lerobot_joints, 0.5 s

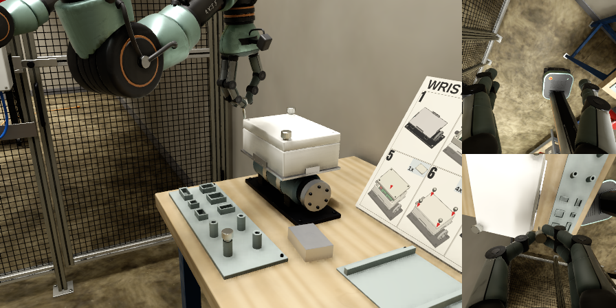R joints 12 0 107 -1 -114 -164, 480 -241 218, 8 -1 -100, -96 28 -8, 9, tips 0 -13 145, 12 12 146, -12 14 147. L joints 28 9 87 9 -115 89, 547 298 242, 0 0 -100, 0 -100 0, 126, tips 0 75 145, 12 -74 147, -12 -74 147. Torso joints 932. Base. Camera -179 -666 384, 77 54 -34, 57 -82 -1
{"right_j1.pos": 12.3, "right_j2.pos": 0.2, "right_j3.pos": 106.6, "right_j4.pos": -0.5, "right_j5.pos": -114.1, "right_j6.pos": -163.7, "right_grip.pos": 7, "right_thumb_x.pos": 0.0, "right_thumb_y.pos": -13.3, "right_thumb_z.pos": 144.7, "right_index_x.pos": 11.5, "right_index_y.pos": 12.4, "right_index_z.pos": 146.0, "right_middle_x.pos": -11.5, "right_middle_y.pos": 13.7, "right_middle_z.pos": 147.2, "left_j1.pos": 28.2, "left_j2.pos": 9.4, "left_j3.pos": 87.3, "left_j4.pos": 9.2, "left_j5.pos": -115.3, "left_j6.pos": 89.5, "left_grip.pos": 100, "left_thumb_x.pos": 0.0, "left_thumb_y.pos": 75.1, "left_thumb_z.pos": 145.4, "left_index_x.pos": 11.5, "left_index_y.pos": -74.1, "left_index_z.pos": 146.5, "left_middle_x.pos": -11.5, "left_middle_y.pos": -74.1, "left_middle_z.pos": 146.5, "t1.pos": 932.0, "forward.pos": 0.0, "left.pos": 0.0, "turn_left.pos": 0.0}

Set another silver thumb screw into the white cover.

{"right_j1.pos": 23.5, "right_j2.pos": -2.5, "right_j3.pos": 89.8, "right_j4.pos": -2.8, "right_j5.pos": -112.8, "right_j6.pos": -163.6, "right_grip.pos": 0, "right_thumb_x.pos": 0.0, "right_thumb_y.pos": -0.3, "right_thumb_z.pos": 138.7, "right_index_x.pos": 11.5, "right_index_y.pos": 2.3, "right_index_z.pos": 142.0, "right_middle_x.pos": -11.5, "right_middle_y.pos": -1.3, "right_middle_z.pos": 140.2, "left_j1.pos": 28.0, "left_j2.pos": 9.5, "left_j3.pos": 87.6, "left_j4.pos": 9.3, "left_j5.pos": -115.4, "left_j6.pos": 89.6, "left_grip.pos": 100, "left_thumb_x.pos": 0.0, "left_thumb_y.pos": 75.2, "left_thumb_z.pos": 145.4, "left_index_x.pos": 11.5, "left_index_y.pos": -74.1, "left_index_z.pos": 146.5, "left_middle_x.pos": -11.5, "left_middle_y.pos": -74.1, "left_middle_z.pos": 146.5, "t1.pos": 932.0, "forward.pos": 0.1, "left.pos": 0.1, "turn_left.pos": 0.0}
